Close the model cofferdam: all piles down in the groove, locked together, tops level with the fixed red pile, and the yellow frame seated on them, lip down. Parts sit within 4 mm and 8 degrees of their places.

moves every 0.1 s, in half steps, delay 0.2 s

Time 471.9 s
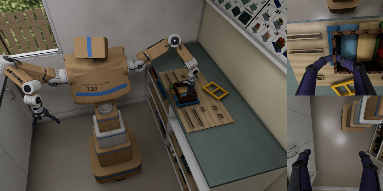C547 R342779452500600500596499528126t500426646i500574647e305688488 L587814554501600496476504597005t500509645i500487646e548705574

hold
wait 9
L498498501
hold
L498500501
L498500501
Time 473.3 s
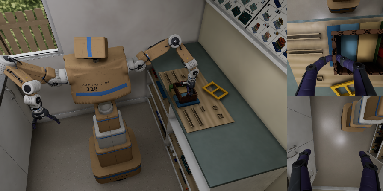C547 R342779452500600500596499528126t500426646i500574647e305688488 L587816554501600496476504597005t500509645i500487646e549706574

L498502501
hold
L498500504
L498500504
L497502502
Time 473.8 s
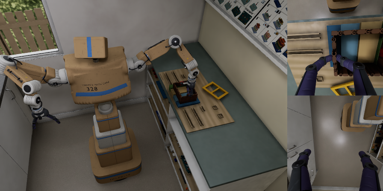C547 R343779452500600500596499528126t500426646i500574647e305688488 L587817554501600496476504597005t500509645i500487646e549707573

L498502501
L498504501
L497508502
L497496502
hold
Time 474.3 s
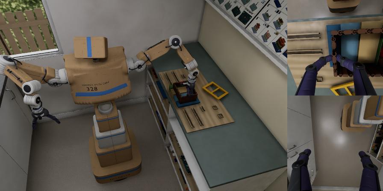C547 R342779452501600500596499528126t500426646i500574647e305688488 L588818554501600496476505597005t500509645i500487646e549707573

hold
hold
hold
hold
hold
hold
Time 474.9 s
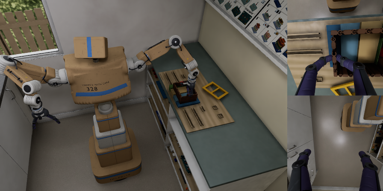C547 R342779452500600500596499528126t500426646i500574647e305688488 L587817554501600496476504597005t500509645i500487646e549707573

hold
hold
hold
L497496502
L497494502502498499500
L498492501
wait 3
L497498502t500481491i500531483
hold
L497500502
L498500501
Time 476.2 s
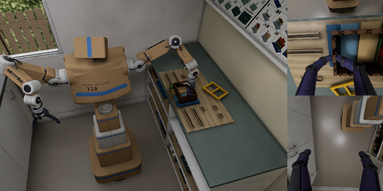C547 R343779452500600500596499528126t500426646i500574647e305688488 L587817554501600497476504597005t500509645i500487646e549707573

L498500501
hold
L497500502
L497502502
L497502502
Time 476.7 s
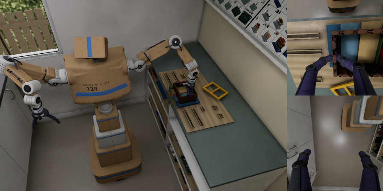C547 R343779452500600500596499528126t500426646i500574647e305688488 L587818554501600497476504597005t500510646i500487646e549707573

L498502501
L498504501
L497504502
L497504502
L497502499
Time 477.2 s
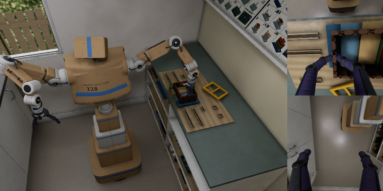C547 R343779452500600500596499528126t500426646i500574647e305688488 L587819554501600497476504597005t500510646i500487646e550708573

L498502501
hold
hold
L498498501
hold
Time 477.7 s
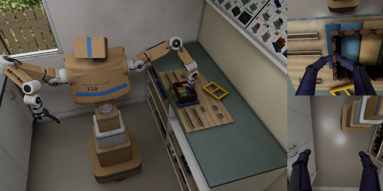C547 R342779452500600500596499528126t500426646i500574647e305688488 L587821554501600497476504597005t500510646i500487646e550709573

L497500502
hold
hold
L498498501
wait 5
Lt500490495i500516493
Lt500501500i500501500
Lt500502500i500498500
Lt500504500i500496500
Lt500511500i500491500
Lt500512500i500490500
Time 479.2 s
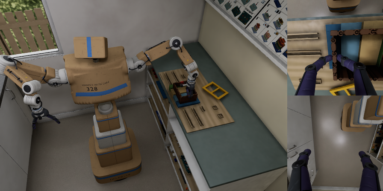C547 R342779452500600500596499528126t500426646i500574647e305688488 L587821554501600497476504597010t500512646i500485646e551709573

Lt500507500i500495500
Li500499500
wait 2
L497492502
L497484502
L497476502
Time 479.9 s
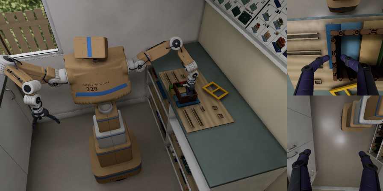C547 R342779452500600500596499528126t500426646i500574647e305688488 L587821554501600497476504597028t500523646i500478646e551710573

L498470501
L497466499
L497464499
L498470501
hold
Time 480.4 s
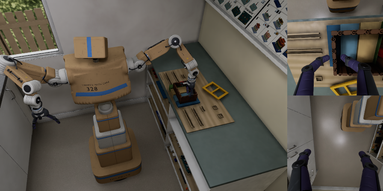C547 R342779452500600500596499528126t500426646i500574647e305688488 L587815554502600497476504597028t500522646i500478646e548704574

L498494501
hold
hold
hold
hold
hold
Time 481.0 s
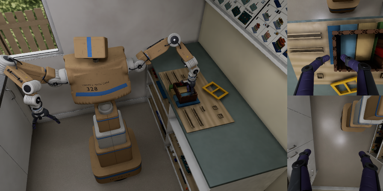C547 R342779452500600500596499528126t500426646i500574647e305688488 L587812554501600497476504597028t500522646i500478646e547703574

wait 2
B500503500
B501512500
L499498503 B502525500
B503539500
L508504505499500503500 B504550500
L506504503 B505556500
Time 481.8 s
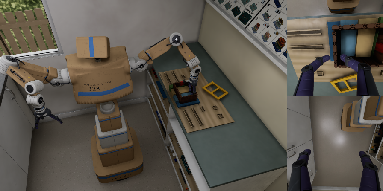C547 R348780453501600501596499528126t500426646i500574647e310688489 L593811555502600497476504597028t500522646i500478646e552703575

B505556500
L496494500 B504553500
B504548500
B503536500
B502523500
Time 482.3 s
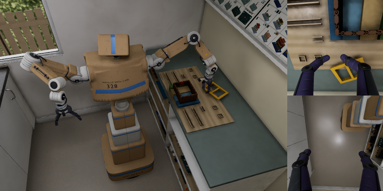C547 R378779458500600501596500528126t500426646i500574647e337688494 L623812561500600496476504597028t500522646i500478646e580704580

hold
hold
hold
hold
hold
